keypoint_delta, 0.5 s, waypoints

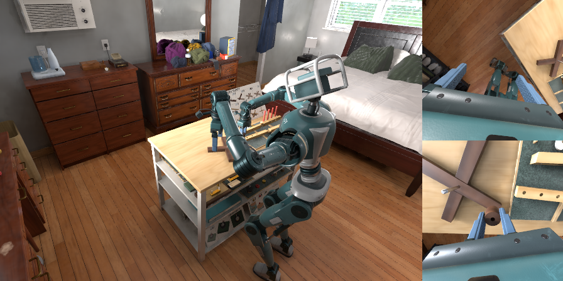R 243 862 1391, 0 100 0, 60 0 80, 31. L 45 591 891, 0 100 0, 23 0 97, 110. Base. Camera 978, 1 55 83, 100 -3 0

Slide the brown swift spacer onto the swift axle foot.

R405481476517500525480500476 L500500500 B500500500
